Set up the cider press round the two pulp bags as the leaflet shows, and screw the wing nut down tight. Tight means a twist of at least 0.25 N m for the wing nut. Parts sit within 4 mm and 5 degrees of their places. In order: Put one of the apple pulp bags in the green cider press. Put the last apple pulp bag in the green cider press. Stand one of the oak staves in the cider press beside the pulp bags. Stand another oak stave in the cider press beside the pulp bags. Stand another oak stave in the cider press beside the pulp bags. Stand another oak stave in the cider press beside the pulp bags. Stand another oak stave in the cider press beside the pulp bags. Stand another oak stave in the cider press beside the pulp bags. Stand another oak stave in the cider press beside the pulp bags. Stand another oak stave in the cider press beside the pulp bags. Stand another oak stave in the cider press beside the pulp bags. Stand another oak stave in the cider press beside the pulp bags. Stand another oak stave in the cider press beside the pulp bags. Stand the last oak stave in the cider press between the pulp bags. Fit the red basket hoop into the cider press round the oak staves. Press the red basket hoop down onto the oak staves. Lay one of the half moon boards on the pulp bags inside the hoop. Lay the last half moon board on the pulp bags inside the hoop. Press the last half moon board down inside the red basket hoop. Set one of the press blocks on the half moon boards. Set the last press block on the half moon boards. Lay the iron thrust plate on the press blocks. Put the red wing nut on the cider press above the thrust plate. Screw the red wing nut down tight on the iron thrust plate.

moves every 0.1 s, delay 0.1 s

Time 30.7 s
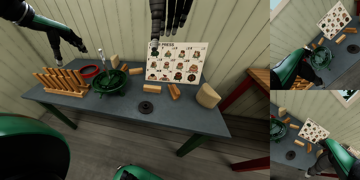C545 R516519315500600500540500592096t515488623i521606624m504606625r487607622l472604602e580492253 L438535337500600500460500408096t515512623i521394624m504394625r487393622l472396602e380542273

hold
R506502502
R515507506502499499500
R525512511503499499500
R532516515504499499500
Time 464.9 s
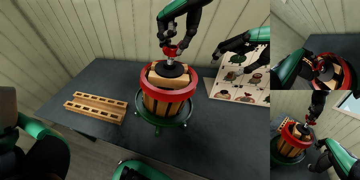C548 R571547312477595521430469564061t515509624i524584626m506585626r490540566l479539560e620542214 L527532318500600501559501420027t514476624i524433625m506434625r490458556l478458551e457481296

hold
L500501500
L500501500
L500501500
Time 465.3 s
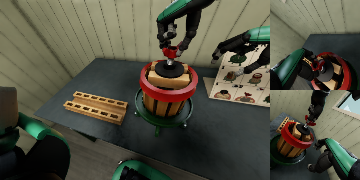C548 R571547312477595521430469564061t515509624i524584626m506585626r490540566l479539560e620542214 L527533318500600501560501420027t514476624i524433625m506434625r490458556l478458551e457482296

L499501499t504473491
L499502499
L500502500
L500502500
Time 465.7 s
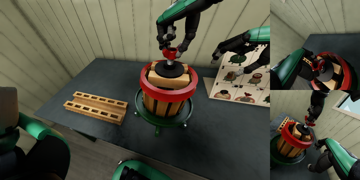C548 R571547312477595521430469564061t515509624i524584626m506585626r490540566l479539560e620542214 L526534318500600501559501420027t514476624i524433625m506434625r490458556l478458551e457482296

L500502500
L500498501
hold
hold
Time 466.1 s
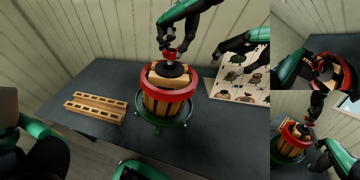C548 R571547312477595521430469564061t515509624i524584626m506585626r490540566l479539560e620542214 L526534318500600501559501420027t514476624i524433625m506434625r490458556l478458551e457482297

hold
L500499500
hold
Lt505472491
L500500500
L500501499
hold
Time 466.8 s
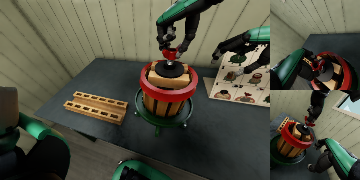C548 R571547312477595521430469564061t515509624i524584626m506585626r490540566l479539560e620542214 L526534318500600501559501420027t515476624i524433625m506434625r490458556l478458551e457482297

L500501500
L500501500
hold
hold
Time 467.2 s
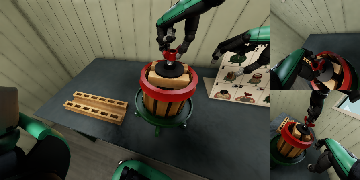C548 R571547312477595521430469564061t515509624i524584626m506585626r490540566l479539560e620542214 L526535318500600501559501420027t515476624i524433625m506434625r490458556l478458551e457482297

L500500500500501500500
L500500500499507500500
L499500500499515500500
L499500500500518500500
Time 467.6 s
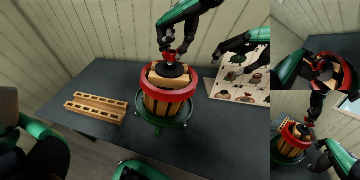C548 R571547312477595521430469564061t515509624i524584626m506585626r490540566l479539560e620542214 L526535318500600500553500415027t515476624i524433625m506434625r490458556l478458551e456483297

L499501500500519500500
L500501500500519500500
L500501500500519500500
L500501500500519500500
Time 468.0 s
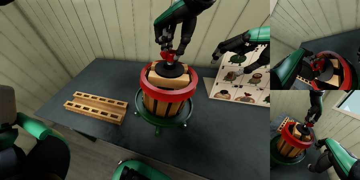C548 R571547312477595521430469564061t515509624i524584626m506585626r490540566l479539560e620542214 L526536318500600500527500404027t517476624i524433625m506435625r490458556l478458551e449484299

L500501500500519500500t501472491
L500501500500519500500
L500501500500519500500
L500501500500519500500
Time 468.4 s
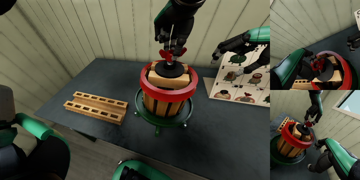C548 R571547312477595521430469564061t515509624i524584626m506585626r490540566l479539560e620542214 L526536318500600500498500400027t517476624i524433625m506435625r490458556l478458551e441487301

L500500500499518500500
L500500500499518500500
L500501500500519500500
L499500500500519500500t500472491i499514496
